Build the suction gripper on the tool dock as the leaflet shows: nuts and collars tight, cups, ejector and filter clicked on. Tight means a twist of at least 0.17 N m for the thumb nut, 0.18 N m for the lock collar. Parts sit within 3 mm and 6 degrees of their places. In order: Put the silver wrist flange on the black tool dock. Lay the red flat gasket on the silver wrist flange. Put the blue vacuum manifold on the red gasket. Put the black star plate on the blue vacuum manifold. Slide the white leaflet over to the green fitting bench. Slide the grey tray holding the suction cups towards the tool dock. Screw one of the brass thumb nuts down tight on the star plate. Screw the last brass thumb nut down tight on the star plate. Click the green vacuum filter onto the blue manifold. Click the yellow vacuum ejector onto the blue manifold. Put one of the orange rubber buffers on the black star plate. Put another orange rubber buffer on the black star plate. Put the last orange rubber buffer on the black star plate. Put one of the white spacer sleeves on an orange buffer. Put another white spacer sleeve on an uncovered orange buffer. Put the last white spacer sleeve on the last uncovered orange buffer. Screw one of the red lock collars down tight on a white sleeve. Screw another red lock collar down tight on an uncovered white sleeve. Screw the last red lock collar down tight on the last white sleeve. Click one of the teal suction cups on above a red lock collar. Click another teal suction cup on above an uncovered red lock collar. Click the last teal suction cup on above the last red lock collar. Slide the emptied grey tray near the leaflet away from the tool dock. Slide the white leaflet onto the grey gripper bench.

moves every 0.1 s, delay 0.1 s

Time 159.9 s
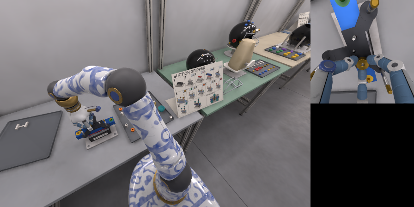C547 R410639337499600501454500411018t500483647i516509647m486508646e481550307 E470547

R500499500500532500500t500503499i496498499m504498499
Rt500499500i501500500m500501500
Rt500499500i502501500m499501500
R500499500500500500500t500498500m498501500
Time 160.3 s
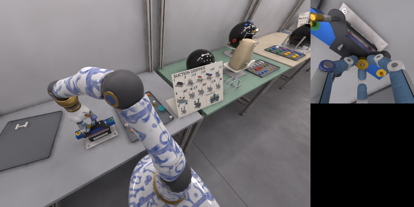C547 R410639337499600501424500435021t500481647i518509647m485509647e480550306 E470547

Rt500498500i502501500m498501500
Rt500496500i503502500m495503500
hold
hold
hold
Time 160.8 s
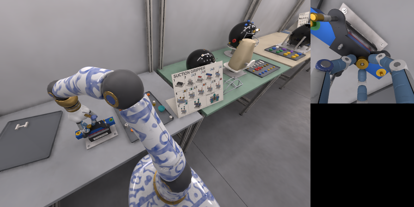C547 R410639337499600501424500435029t500477647i520511647m481511647e480550306 E470547

R501500500500496500500
R500500500500477500500
R500500500500457500500
R500500500500447500500
